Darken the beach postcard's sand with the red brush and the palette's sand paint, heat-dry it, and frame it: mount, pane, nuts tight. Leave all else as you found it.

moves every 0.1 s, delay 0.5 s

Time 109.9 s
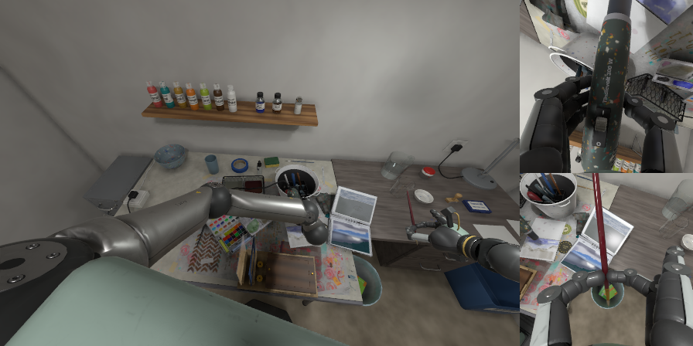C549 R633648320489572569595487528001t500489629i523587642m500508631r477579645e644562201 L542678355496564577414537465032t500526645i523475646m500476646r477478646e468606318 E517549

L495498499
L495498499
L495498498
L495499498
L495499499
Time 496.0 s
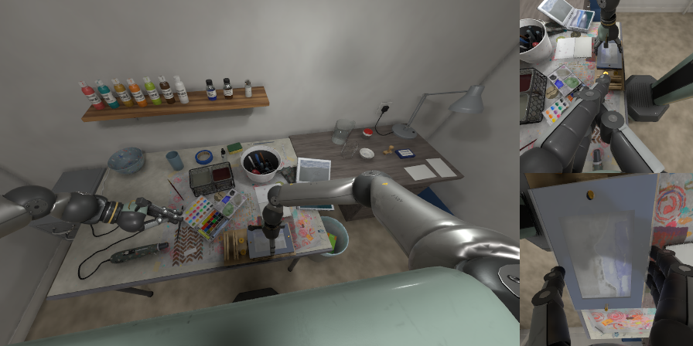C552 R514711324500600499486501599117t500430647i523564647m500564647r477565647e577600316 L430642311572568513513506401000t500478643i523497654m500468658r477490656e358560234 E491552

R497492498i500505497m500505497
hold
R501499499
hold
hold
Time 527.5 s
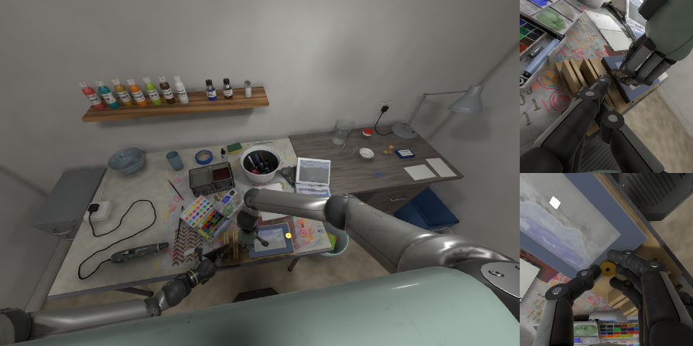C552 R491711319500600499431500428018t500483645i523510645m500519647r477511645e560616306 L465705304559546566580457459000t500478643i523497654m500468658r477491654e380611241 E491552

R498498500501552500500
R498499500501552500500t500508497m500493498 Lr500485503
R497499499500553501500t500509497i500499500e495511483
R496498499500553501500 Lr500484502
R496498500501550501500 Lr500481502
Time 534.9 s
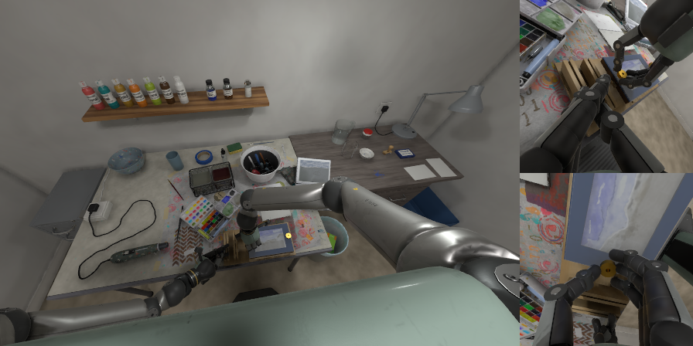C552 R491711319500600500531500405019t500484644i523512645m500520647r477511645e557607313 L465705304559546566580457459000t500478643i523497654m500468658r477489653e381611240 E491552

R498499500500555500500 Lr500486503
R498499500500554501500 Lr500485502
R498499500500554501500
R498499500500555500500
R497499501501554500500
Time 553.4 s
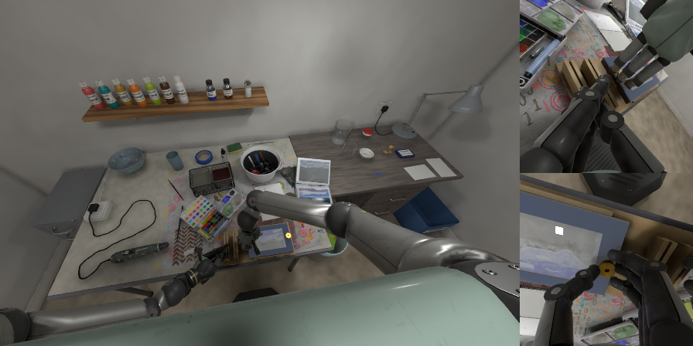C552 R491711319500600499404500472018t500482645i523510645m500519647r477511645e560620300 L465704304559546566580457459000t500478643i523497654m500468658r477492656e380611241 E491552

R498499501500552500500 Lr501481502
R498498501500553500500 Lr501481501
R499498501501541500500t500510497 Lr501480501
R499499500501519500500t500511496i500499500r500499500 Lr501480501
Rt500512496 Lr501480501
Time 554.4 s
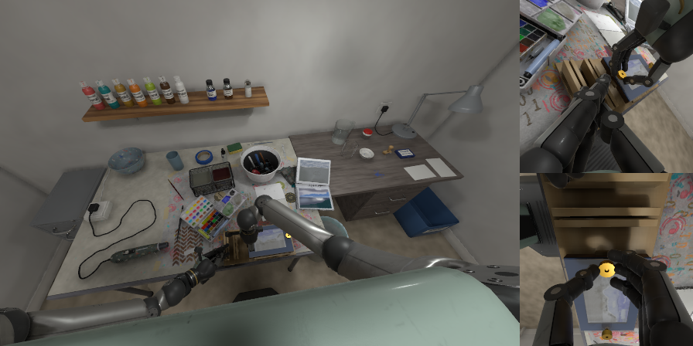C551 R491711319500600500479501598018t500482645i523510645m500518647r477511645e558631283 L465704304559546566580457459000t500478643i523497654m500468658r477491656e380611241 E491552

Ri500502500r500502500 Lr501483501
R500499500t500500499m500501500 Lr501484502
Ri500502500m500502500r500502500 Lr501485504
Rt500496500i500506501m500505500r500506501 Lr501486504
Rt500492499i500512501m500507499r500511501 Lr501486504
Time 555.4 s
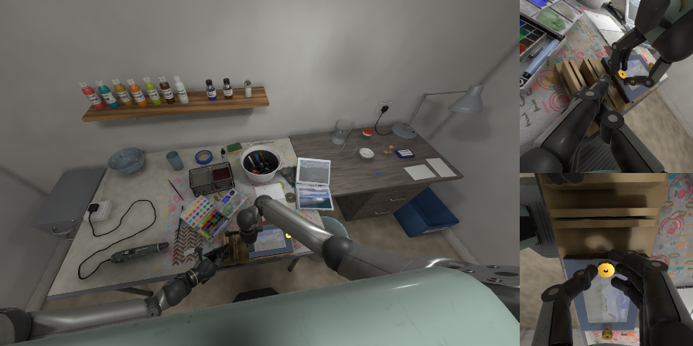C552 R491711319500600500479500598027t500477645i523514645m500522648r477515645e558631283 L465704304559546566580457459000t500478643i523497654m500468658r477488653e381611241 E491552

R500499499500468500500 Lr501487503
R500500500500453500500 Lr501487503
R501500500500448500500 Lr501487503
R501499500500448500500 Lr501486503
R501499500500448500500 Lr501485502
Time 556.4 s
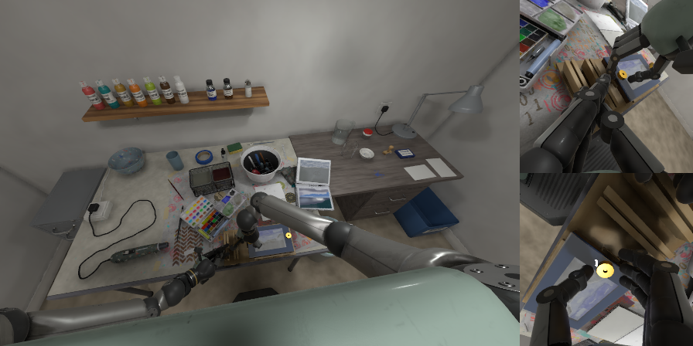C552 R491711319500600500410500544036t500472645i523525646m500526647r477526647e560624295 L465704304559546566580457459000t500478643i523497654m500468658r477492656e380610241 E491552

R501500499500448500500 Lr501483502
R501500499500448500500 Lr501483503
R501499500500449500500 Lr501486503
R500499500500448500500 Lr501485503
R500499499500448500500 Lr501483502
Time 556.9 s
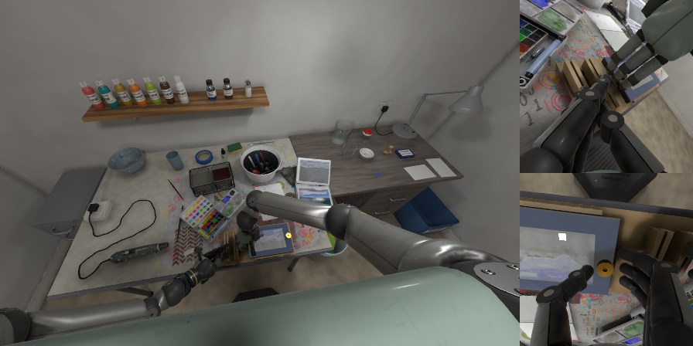C552 R491711319500600501409500458036t500472645i523525646m500526647r477526647e561618303 L465704304559546566580457459000t500478643i523497654m500468658r477492655e381611241 E491552

R501500499500448500500 Lr501483502
R501500500500449500500e491482514 Lr501486502
R501499500500448500500 Lr501490501
R501499500500448500500 Lr501482502
R501500499500448500500 Lr501481502
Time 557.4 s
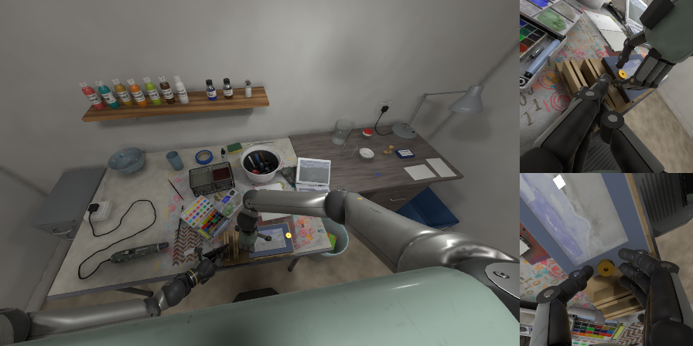C552 R491711319500600500495500400036t500472645i523525646m500526647r477526647e558609312 L465704304559546566580457459000t500478643i523497654m500468658r477492656e380611241 E491552

R501499499500448500500 Lr501480502
R501499499500449500500 Lr501480502
R501500500500448501500 Lr501480502
R501500500500448501500 Lr501480501
R501499500500448500500 Lr501479501
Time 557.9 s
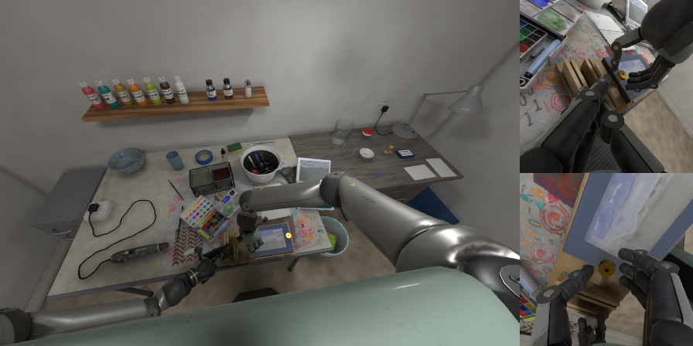C552 R491711319500600500580500440036t500472645i523525646m500526647r477526647e553599318 L465705304559546566580457459000t500478643i523497654m500468658r477493655e381611240 E491552

R501500499500449500500 Lr501479501
R501500500500447500500 Lr501479501
R501499500500459501500 Lr501479500
R501499500500481501500 Lr501479500
Lr501480500
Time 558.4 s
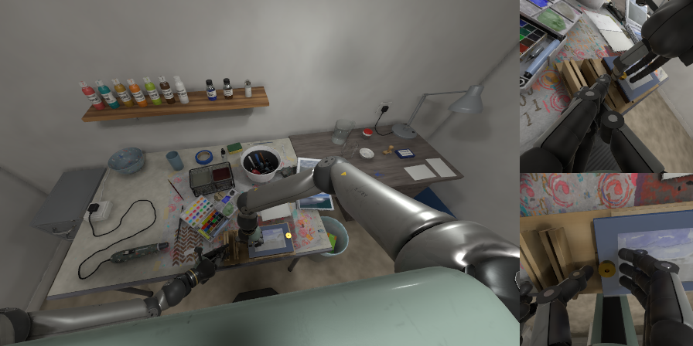C552 R491711319500600500594500533036t500472645i523525646m500526647r477526647e547590323 L465704304559546566580457459000t500478643i523497654m500468658r477492656e381611241 E491552

Lr501473502
R501500499t500503500i500497500m500496500r500497500 Lr501482503
Rt500507500i500494500m500493500r500493500 Lr501483503
Rt500510500i500491500m500490500r500490500 Lr501484503
Rt500505500i500496500m500495500r500495500 Lr501484504
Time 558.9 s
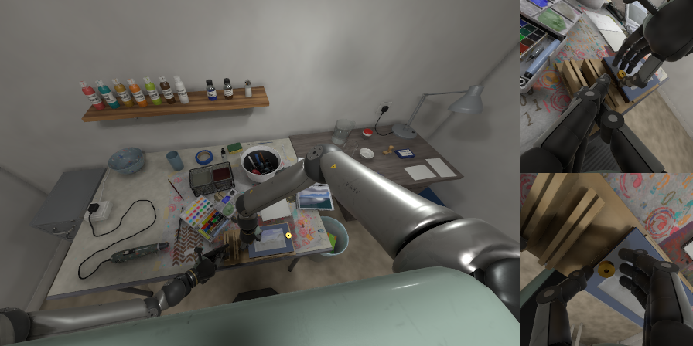C552 R491711320500600500554500584036t500472645i523525646m500526647r477526647e542585324 L465705304559546566580457459000t500478643i523497654m500468658r477490653e381611241 E491552

Rt500505500i500496500m500495500r500495500 Lr501484504
Rt500503499i500499500m500498499r500499499 Lr501484504
Rt500511496i500495499m500494498r500495498 Lr501484503
Rt500518492i500492497m500490496r500492497 Lr501484503
Rt500519491i500492497m500488496r500492497 Lr501484503
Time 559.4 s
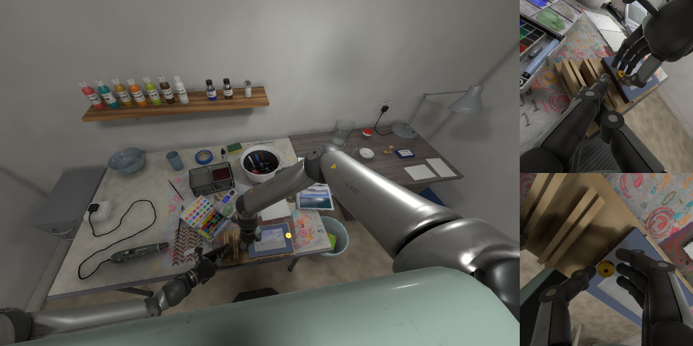C552 R491711320500600500554500584022t500479645i523519646m500519647r477519647e542585324 L465704304559546566580457459000t500478643i523497654m500468658r477488653e381611241 E491552

Rt500518492i500493498m500486496r500493498 Lr501485503
R501499501500511500500m500485495 Lr501485503
R501499501500531500500m500484495 Lr501485503
R501499501500545500500t500516493 Lr501485503
R502499501500549500500t500515494m500486496 Lr501483503
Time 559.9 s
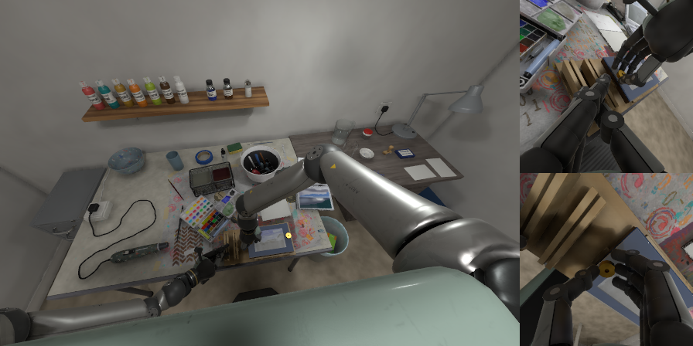C552 R491711319500600500554500584018t500483644i523512645m500519646r477511644e542585324 L465704304559546566580457459000t500478643i523497654m500468658r477490654e381611241 E491552

R502500501500549500500t500513495i500501501m500485496r500501501 Lr501483503
R501500500500549500500m500486496 Lr501484503
R501499500500550500500t500511496i500502501m500487497r500502501 Lr501486503
R501499499500549501500t500509497i500502501m500488497r500502501 Lr501485502
R501500499500549501500t500507498i500503501m500489497r500503501 Lr501484502
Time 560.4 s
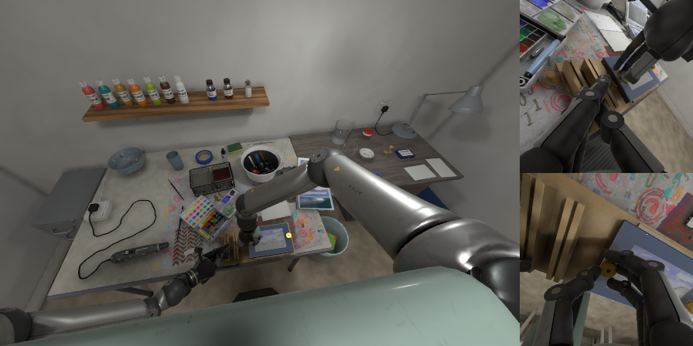C552 R490711319500600500587500549018t500484643i523507643m500520647r477506643e547590323 L465704304559546566580457459000t500478643i523497654m500468658r477491655e381611241 E491552

R500500499500549500500t500506498i500503501m500490497r500503501 Lr501484503
R500500499500549500500t500504498i500503500m500491497r500503501 Lr501484503
R500500499500549501500t500503499i500503501m500492498r500503501 Lr501484503
R500500499500550501500 Lr501482502
R499499499500549500500t500506498i500501500m500490497r500501500 Lr501482502
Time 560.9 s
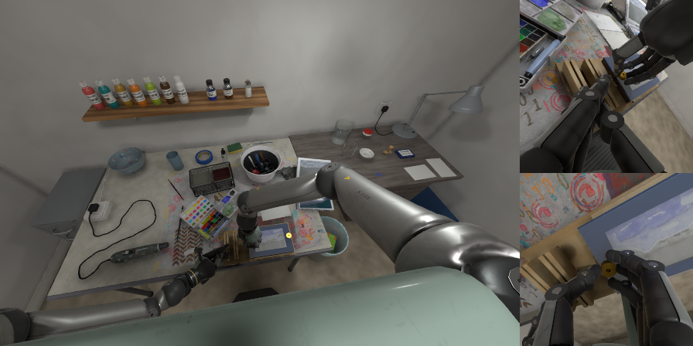C552 R491711319500600500591500459018t500484644i523509645m500520647r477508644e554599319 L465704304559546566580457459000t500478643i523497654m500468658r477492655e381611240 E491552

R499499499500538500500t500507498r500499500 Lr501482502
R499500499500518501500i500499500m500489497 Lr501482502
Rt500508497 Lr501483502
Rr500499500 Lr501482502
Rm500491498 Lr501482502
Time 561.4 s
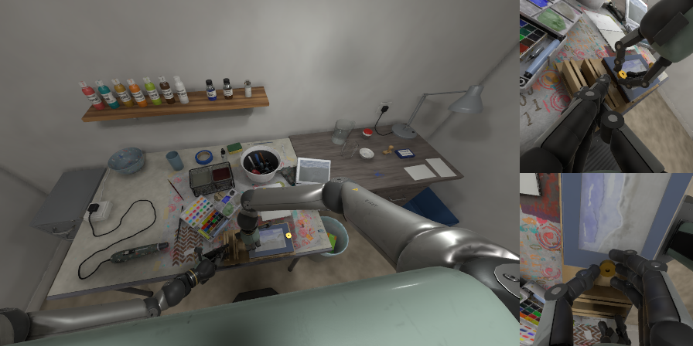C552 R491711319500600500522500402019t500482645i523513646m500519647r477512645e558608313 L465704304559546566580457459000t500478643i523497654m500468658r477491656e380611241 E491552

R499499499500508500500t500506498m500492498r500501500 Lr501481502
R499499499500524500500t500505498i500501500 Lr501482502
R499500499500536500500 Lr501481502
R499499499500540500500t500504498 Lr501481502
R499499499500540500500t500505498 Lr501480502
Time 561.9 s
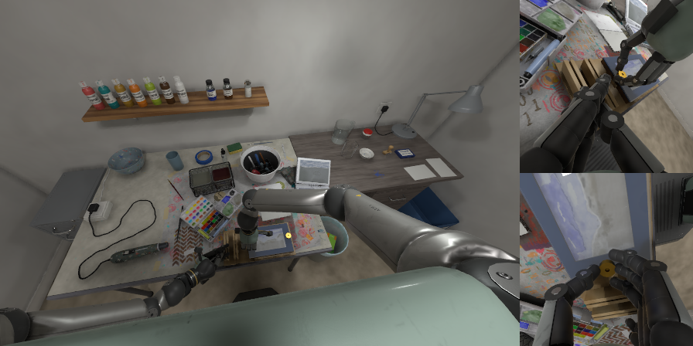C552 R491711319500600500496500400019t500483645i523512646m500519647r477511645e559609311 L465704304559546566580457459000t500478643i523497654m500468658r477491656e380611241 E491552

R499500499500540500500t500507498i500499500m500491497r500499500 Lr501481502
R499499500501531500500t500510497m500490497r500498500 Lr501480502
R499499500501515500500i500498500 Lr501481501
Lr501480501
R499499500500500501500t500508497m500491497 Lr501480501
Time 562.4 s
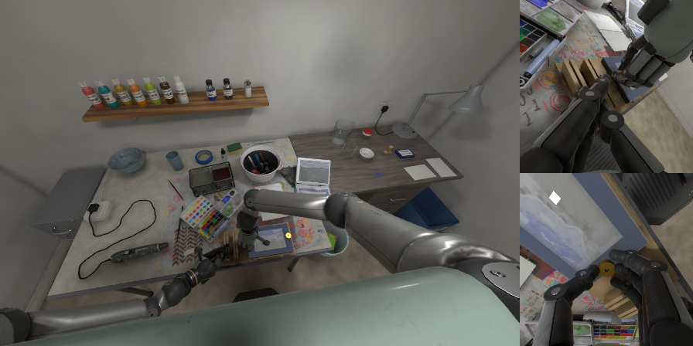C552 R491711319500600499446500416019t500481645i523513646m500518647r477512645e559613308 L465704304559546566580457459000t500478643i523497654m500468658r477491656e380611241 E491552

Rt500506498i500501500m500492497r500501500 Lr501479501
Rt500505498i500502500m500493497r500502500 Lr501481501
R499499500500509500500t500503499i500503500m500494498r500503501 Lr501479501
R499499500500525500500t500504499 Lr501481500
R499499500500535500500t500507498i500499500m500492497r500499500 Lr501479500
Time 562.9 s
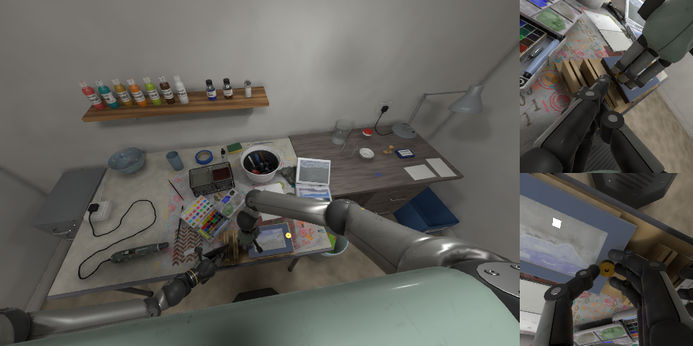C552 R491711319500600500420500441019t500482645i523511646m500518647r477510645e560617304 L465704304559546566580457459000t500478643i523497654m500468658r477491656e380611241 E491552

R500499500500539500500t500510497m500490497r500498499e500508491 Lr501479500
R500499500500540500500t500511496i500498499 Lr501482500
R500499500500540500500 Lr501483501
R500499500501531500500t500508497m500491497 Lm500517499r501484502
R500499500501514500500i500501500 Lr501485503
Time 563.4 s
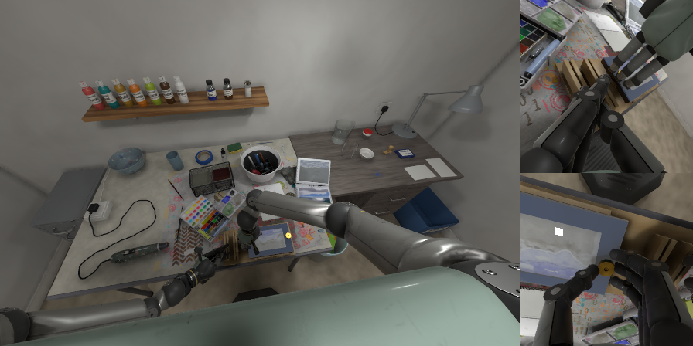C552 R491711319500600500405500468019t500481645i523513646m500518647r477512646e560619301 L465704304559546566580457459000t500478643i523497654m500468658r477490654e380611241 E491552

Rt500507498i500501501 Lr501486504
Lm500517499r501486504
Lr501487504
R500499500500509501500 Lm500518499r501487504
R500499500500525501500r500501501 Lm500517499r501487504
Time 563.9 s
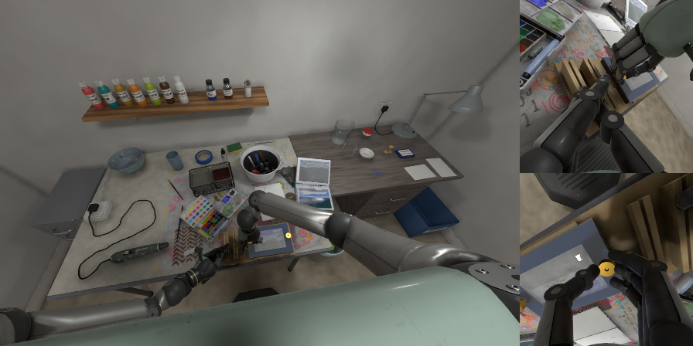C552 R491711319500600500403500525019t500482645i523511645m500518647r477511645e560623297 L465704304559546566580457458000t500478642i523497654m500467658r477487652e380611241 E491552

R500499500500536500500t500507498m500492498 Lm500518499r501487504
R500499500500539500500m500493498 Lm500517499r501487504
R500499500500540500500t500506498i500501500r500501500 Lm500518499r501487503
R500499499500540500500t500505498m500494498 Lr501487503
R500499500500531500500i500502500r500501500 Lr501487503
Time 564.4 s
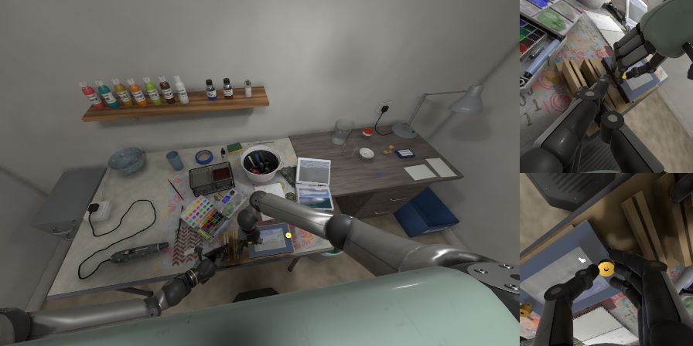C552 R491711319500600500407500536019t500481645i523512646m500518647r477511645e561623296 L465704304559546566580457459000t500478642i523497654m500466658r477489653e380611241 E491552

R500499500501515500500 Lr501486503
Rt500507498i500500501m500493498 Lm500517499r501484502
Rt500509497i500498500m500492498r500499500 Lr501484502
R500499499500500501500t500511496m500492497r500498499 Lr501484502
Rt500510496i500498499 Lm500517499r501485503
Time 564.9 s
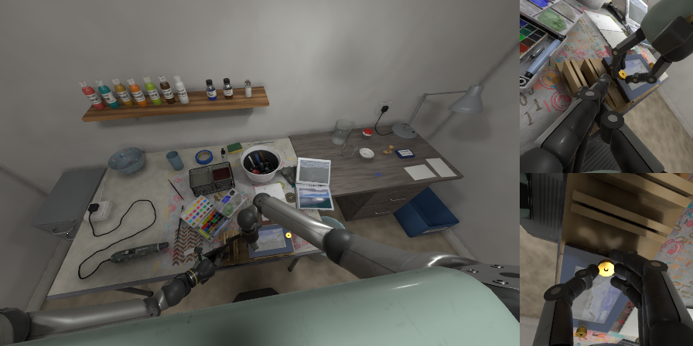C552 R491711319500600499457501590020t500480646i523513646m500518647r477512646e559629286 L465704304559546566580457459000t500478642i523497654m500466658r477491656e380610241 E491552

Rt500509497 Lr501485503
R500499500t500504499i500501500m500496499r500501500 Lr501485503
Rt500499500m500499500 Lr501485502
Rm500501500 Lr501483502
Rt500499500i500502501r500502501 Lr501484502
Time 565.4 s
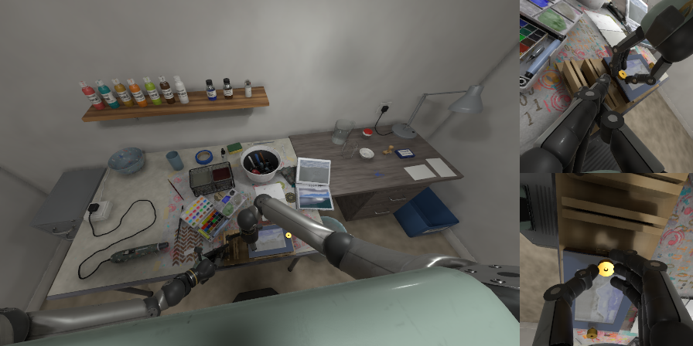C552 R491711319500600500461500592019t500481645i523512646m500518647r477511645e559630286 L465704304559546566580457459000t500478642i523497654m500466658r477491655e380610241 E491552

Rm500501500 Lr501484503
R501500499t500499500i500502500m500502500r500502500 Lr501484503
Rt500496500i500506500m500505500r500506500 Lr501485503
Rt500492499i500510500m500507499r500511500 Lr501484502
Ri500510501r500511501 Lr501482502
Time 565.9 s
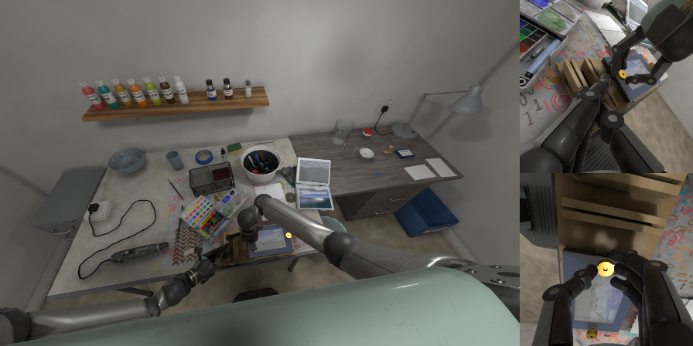C552 R491711319500600500460500592023t500478646i523514646m500519647r477513646e559630286 L465704304559546566580457459000t500478642i523497654m500466658r477491655e380610241 E491552

Rt500497499 Lr501483502
Lr501483503
Ri500502500r500502500 Lr501485503
R501499500500488500500 Lr501485503
R501499500500467500500 Lr501484502
R501500500500452500500 Lr501482502
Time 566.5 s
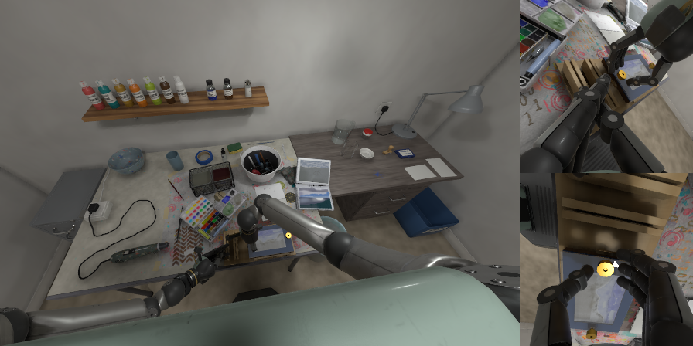C552 R491711319500600500460500592036t500471645i523524647m500526647r477524646e559630286 L465704304559546566580457459000t500478642i523497654m500466658r477491655e380610241 E491552

R501500500500447500500 Lr501483502
R500499500500446500500 Lr501483503
R501499499500447500500 Lr501485503
R501500499500447500500 Lr501485503
R501500500500447500500 Lr501484502
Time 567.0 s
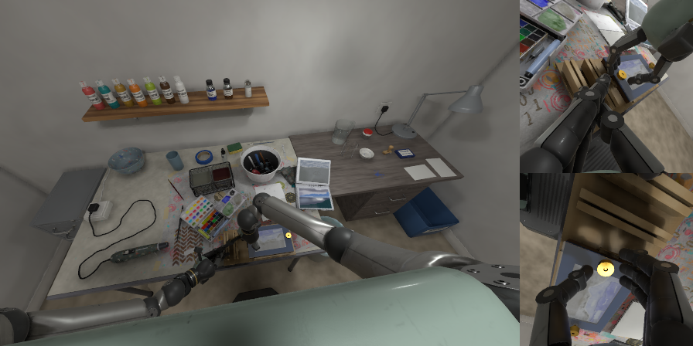C552 R491711319500600500426500568036t500472645i523526647m500526646r477526646e560627291 L465704304559546566580457459000t500478642i523497654m500466658r477491655e380610241 E491552

R500499500500447500500e498483520 Lr501482502
R501499500500447500500 Lr501483502
R501499500500447500500 Lr501483503
R501500499500447500500 Lr501484503
R500500499500448500500 Lr501484503
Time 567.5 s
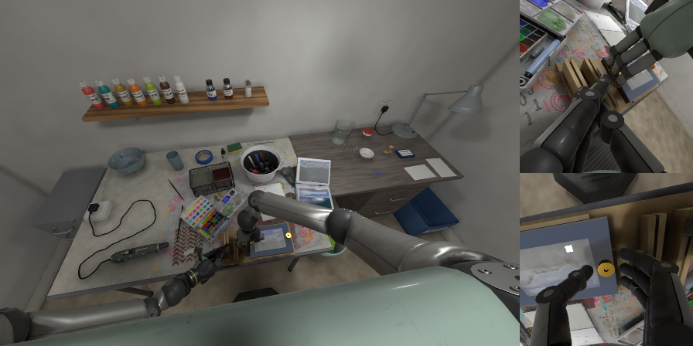C552 R491711319500600500401500484036t500472645i523526647m500526646r477526646e561621299 L465704304559546566580457459000t500478642i523497654m500466658r477491656e380610241 E491552

R500499500500447500500 Lr501484502
R501499500500446500500 Lr501482502
R501499500500447500500 Lr501483502
R501499499500447500500 Lr501483503
R501499500500447501500 Lr501484503
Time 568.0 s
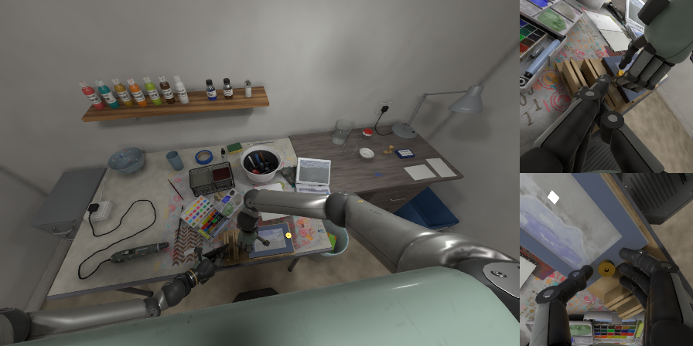C552 R491711319500600500469500405036t500472645i523526647m500526646r477526646e559611310 L465704304559546566580457459000t500478642i523497654m500466658r477491656e380610241 E491552

R501500500500460501500 Lr501484503
R501500500500480500500 Lr501483502
R501500499500495500500 Lr501482502
Lr501483502
Rt500503500i500496500m500497500r500497500 Lr501483503
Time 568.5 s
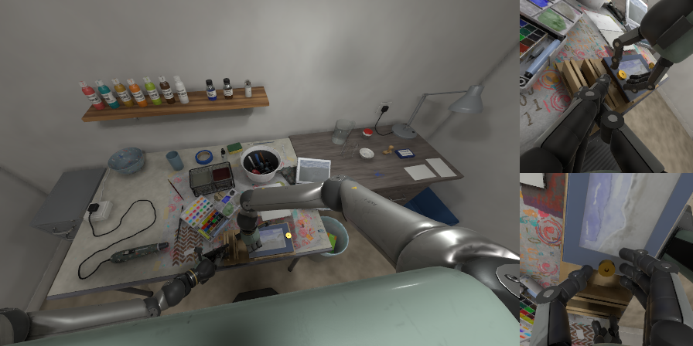C552 R491711319500600500564500423036t500472645i523526647m500526646r477526646e556603317 L465704304559546566580457459000t500478642i523497654m500466658r477491655e381610241 E491552

Rt500507500i500493500m500493500r500493500 Lr501485503
Rt500510500i500490500m500490500r500490500 Lr501485503
Rt500505500i500495500m500495500r500495500 Lr501484502
Rt500505500i500495500m500495500r500495500 Lr501482502
Rt500504499i500498499m500497499r500498499 Lr501483502
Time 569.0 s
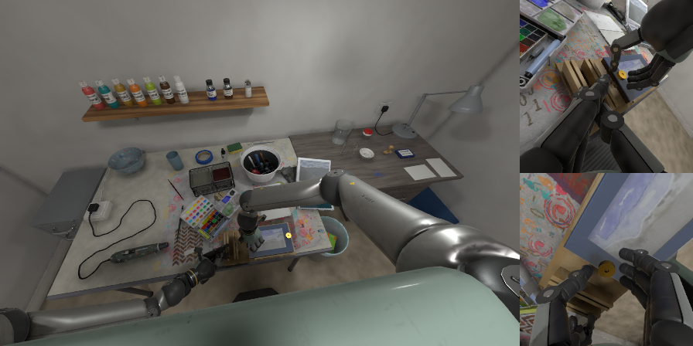C552 R491711319500600500576500435036t500472645i523526647m500526646r477526646e555601318 L465704304559546566580457459000t500478642i523497654m500466658r477491655e380611241 E491552

Rt500513495i500494498m500492497r500494498 Lr501483503
Rt500521490i500490496m500488495r500490496 Lr501484503
Rt500523489i500490496m500486495r500490496 Lr501484503
Ri500491497m500483494r500492497 Lr501483502
R502499499500508500500t500519492i500495499m500481494r500496499 Lr501482502
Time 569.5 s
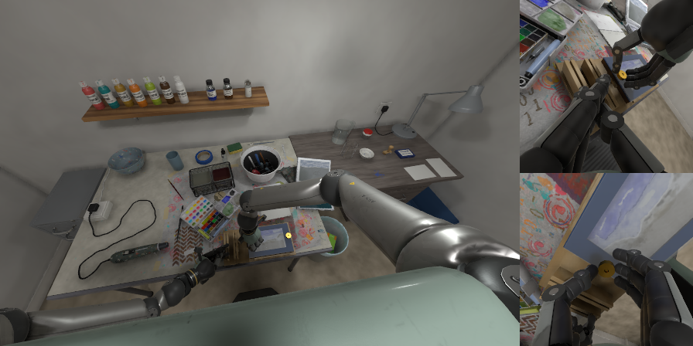C552 R491711319500600500576500435021t500480645i523517647m500519647r477516646e555601318 L465704304559546566580457459000t500478642i523497654m500466658r477491655e380611241 E491552

R502499499500524500500t500517492i500498500 Lr501482502
R502499498500536500500t500515494r500500501 Lr501483503
R502500497500540500500t500511496i500501501m500483495r500501501 Lr501483503
R502501497500540500500t500508498i500503502m500485496r500502502 Lr501484503
R501501498499541500500t500505499i500504502m500487496r500503502 Lr501483502
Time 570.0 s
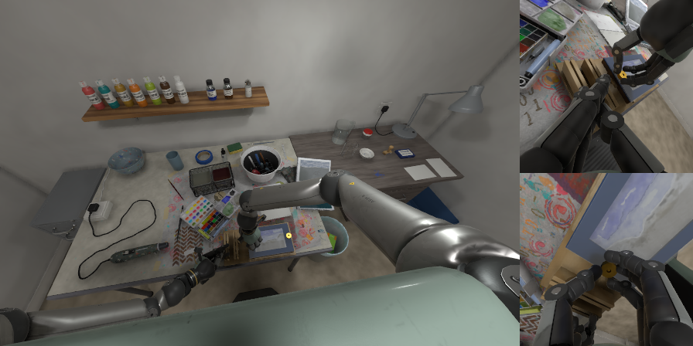C552 R491711320500600500573500432017t500486643i523505642m500521647r477505642e555602317 L465704304559546566580457459000t500478642i523497654m500466658r477491655e381610240 E491552

R501501498499532500500t500503499i500505502m500488497r500504502 Lr501482502
R501501498500516500500t500502499i500505501m500490497r500505501 Lr501483502
Rt500501500i500504501m500491497r500505501 Lr501483503
Rt500501500i500503501 Lr501484503
Rt500502500m500489497 Lr501484503
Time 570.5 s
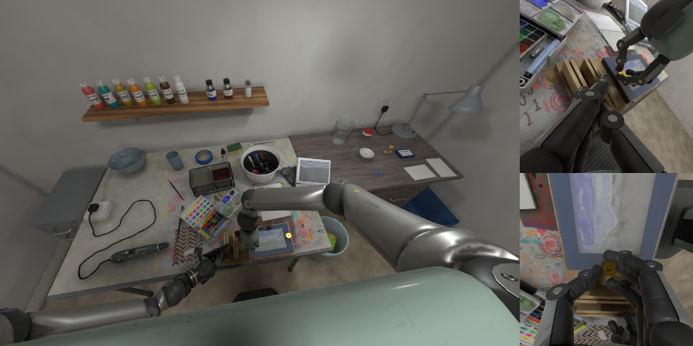C552 R491711320500600500518500402017t500486644i523506644m500521648r477506644e558606314 L465704304559546566580457459000t500478642i523497654m500466658r477491656e380610241 E491552

R501501500500509500500t500505498i500499500m500488496r500499500 Lr501483502
R501502500500525500500t500506498 Lr501481502
R502502500500537500500 Lr501483502
R503501499499540500500 Lr501483503
R504502498499540500500t500505499 Lr501484503
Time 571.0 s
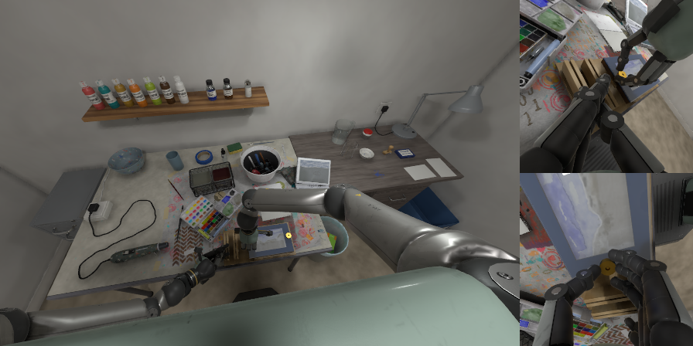C552 R491711319500600500497500400019t500483644i523512646m500520647r477512645e559609312 L465704304559546566580457459000t500478642i523497654m500466658r477491656e380611241 E491552

R504502498500540500500 Lr501484503
R503502498500533500500t500505499m500492498 Lr501483502
R502502499500516500500i500501500r500501500 Lr501482502
Rt500504499 Lr501483502
Rt500503499m500493498 Lr501483503
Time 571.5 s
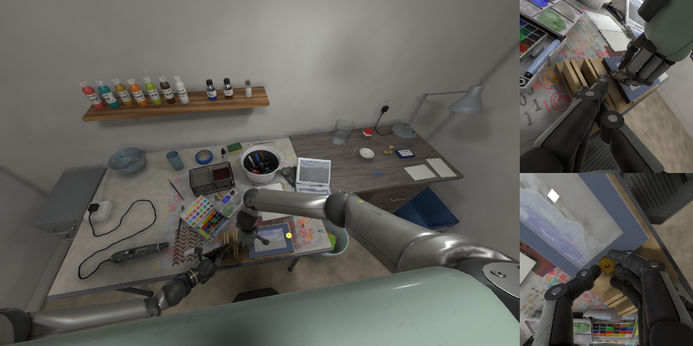C552 R491711320500600500441500419018t500483644i523511645m500519647r477511645e560614307 L465704304559546566580457459000t500478642i523497654m500466658r477491655e381611240 E491552

R503501497t500502499i500501500r500501500 Lr501484503
Lr501484503
Rt500503499m500493498 Lr501483502
Rt500502499m500496499 Lr501482502
Rt500501500m500500501 Lr501482502
Rt500499500m500501500 Lr501483503
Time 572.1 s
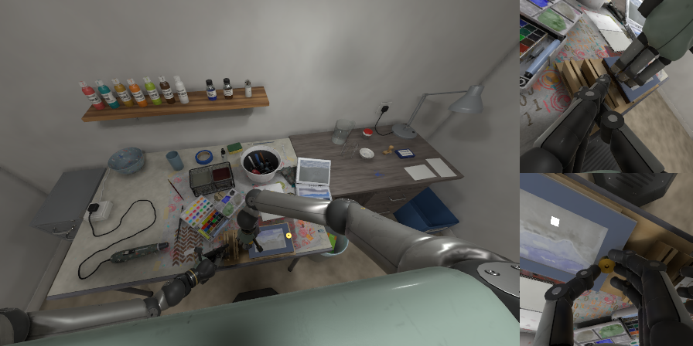C552 R491711320500600501420500440017t500483645i523511645m500518647r477512645e561616305 L465704304559546566580457459000t500478642i523497654m500466658r477491655e381610240 E491552

Ri500501500r500501500 Lr501485503
Rt500499500i500502500m500501499r500502500 Lr501485503
Rt500499500i500502500r500502500 Lr501483502
Rt500495499i500506500m500504499r500506500 Lr501482502
Rt500491500i500510501m500508500r500510501 Lr501483502
Ri500510501m500507500r500509501 Lr501483503
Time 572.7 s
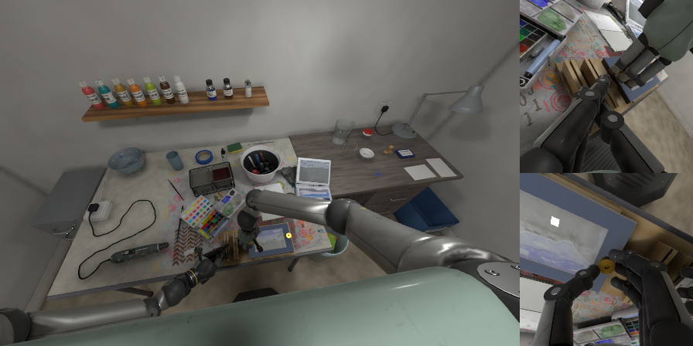C552 R491711320500600500420500440020t500481645i523512645m500520648r477512645e561617304 L465704304559546566580457459000t500478642i523497654m500466658r477491655e380611240 E491552

Rt500496500m500502500r500506501 Lr501484503
Rt500499500m500499500 Lr501484503
Rm500498500r500502500 Lr501484502
Lr501482502
Rr500501500 Lr501483502
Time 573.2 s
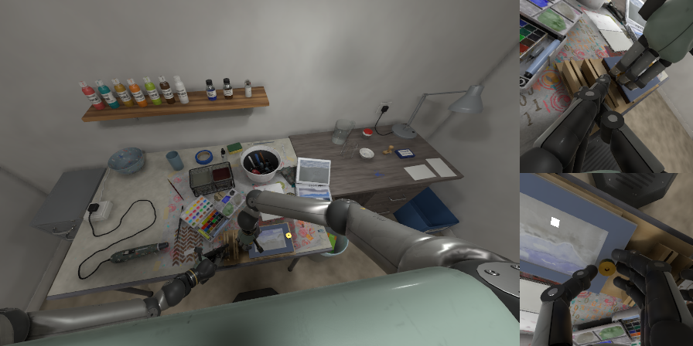C552 R491711319500600500420500440032t500475645i523520646m500525647r477520646e561617304 L465704304559546566580457459000t500478642i523497654m500466658r477491655e380611241 E491552

Lr501483503
Lr501484503
Lr501484503
Lr501483502
R501500499 Lr501481502
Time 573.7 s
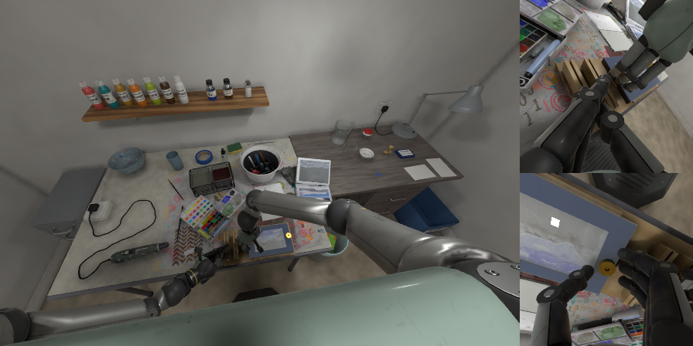C552 R491711319500600500420500440035t500473645i523524646m500525647r477524646e561617304 L465704304559546566580457459000t500478642i523497654m500466658r477491655e380611241 E491552

Lr501483502
Lr501483503
R501500499 Lr501484503
Lr501484503
Lr501483502
Rt500503500i500497500m500496500r500497500 Lr501482502
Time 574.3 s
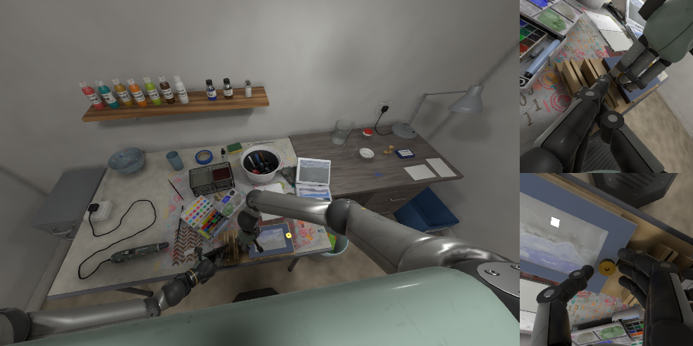C552 R491711319500600500420500440035t500473645i523524646m500525647r477525646e561617304 L465704304559546566580457459000t500478642i523497654m500466658r477491655e380611241 E491552

Rt500507500i500494500m500493500r500494500 Lr501483502
Rt500510500i500496500m500495500 Lr501483503
Rt500505500i500496500m500495500r500496500 Lr501484503
Rt500505500i500496500m500499500r500496500 Lr501484503
Rt500501500i500496500r500496500 Lr501483502
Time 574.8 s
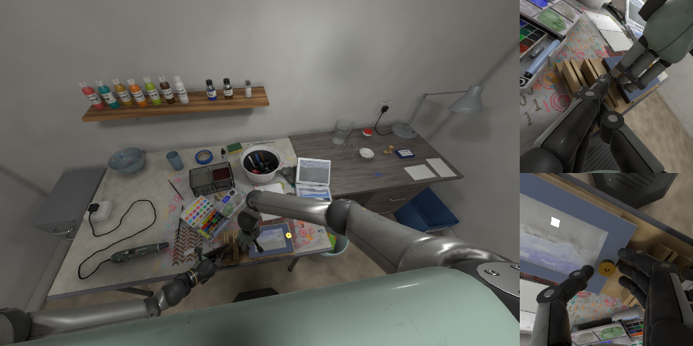C552 R491712319500600500420500440033t500473645i523524646m500524647r477524646e561617304 L465704304559546566580457459000t500478642i523497654m500466658r477491655e380611241 E491552

Rt500505499i500499500m500496499r500499500 Lr501482502
Rt500515494i500495498m500490497r500495498 Lr501483502
Rt500524489i500490496m500485495r500490496 Lr501483503
Lr501484503
R500500498i500493497m500483494r500493497 Lr501484503
